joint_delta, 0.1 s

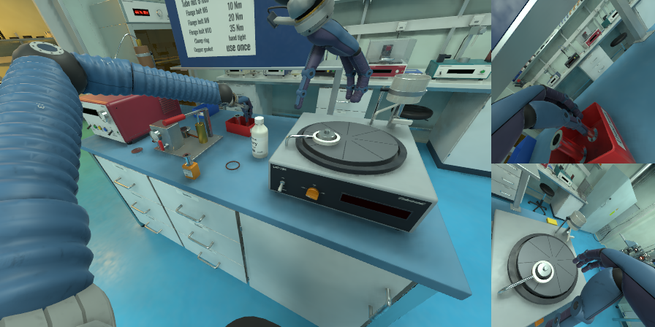R joints 144 10 -103 100 -75 105 -50, 597 101 301, 0 0 -100, 64 -77 0, 116, tips 12 -19 141, 23 117 141, 6 117 143, -11 112 137. L joints -41 128 34 90 58 -23 67, 929 492 81, 36 0 -93, -93 0 -36, 16, tips 15 -30 145, 22 -56 142, 5 -66 143, -11 -56 138. Torso joints 231. Camera 144 49 436, 69 42 -59, 47 -88 -7

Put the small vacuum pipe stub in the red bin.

R500501500501500500500500t500500500i500500500m500500500r500500500 L481493512502469499520485t505460492i497519491m500520491r500501500
